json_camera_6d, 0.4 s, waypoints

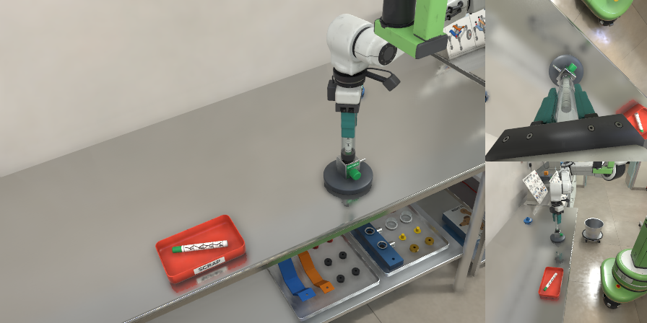R 242 -79 1120, 13 75 65, -27 65 -71, 33. Base. Camera 856, -12 -75 -65
{"arm": {"position": [0.242, -0.079, 1.120], "rotation": [0.953, 0.084, -0.290, -0.272, 0.654, -0.706], "gripper": 0.033}, "base": [0.000, 0.000, 0.000]}

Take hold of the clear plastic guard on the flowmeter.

{"arm": {"position": [0.240, -0.079, 1.122], "rotation": [0.391, 0.565, -0.726, -0.912, 0.345, -0.223], "gripper": 0.024}, "base": [0.000, 0.000, 0.000]}
